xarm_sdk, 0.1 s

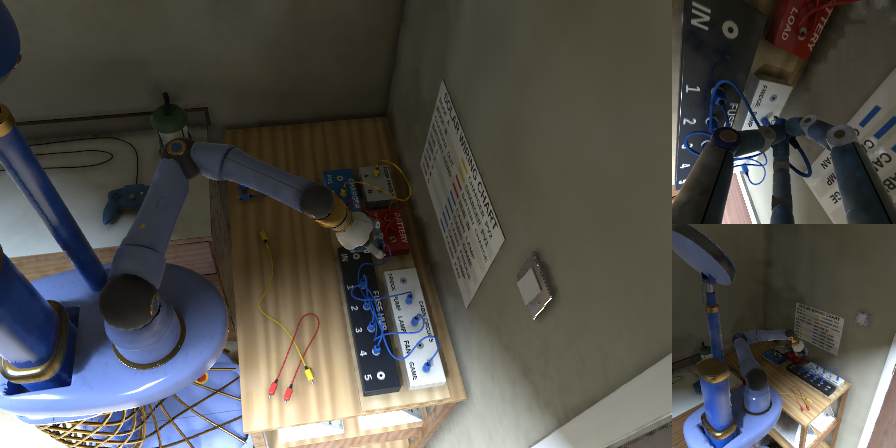R 604 138 957, 60 -5 -80, 80 -9 60, 5, tips 0 -6 142, 12 3 144, -12 3 144. Base. Camera 350 -536 2098, 12 55 -83, 99 -15 4
arm.set_servo_cartesian([604.5, 137.8, 956.5, 143.3, -0.6, 84.2])
arm.set_gripper_position(28)
arm.move_thumb(0.0, -6.2, 141.6)
arm.move_index(12.1, 3.2, 144.3)
arm.move_middle(-11.9, 3.1, 144.4)
base.move(0.0, 0.0, 0.0)

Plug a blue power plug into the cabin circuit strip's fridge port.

arm.set_servo_cartesian([652.5, 117.2, 942.1, 143.1, -0.7, 84.5])
arm.set_gripper_position(8)
arm.move_thumb(0.0, 1.8, 136.7)
arm.move_index(-10.1, -5.4, 130.1)
arm.move_middle(10.2, -6.2, 130.0)
base.move(0.1, 0.0, 0.0)
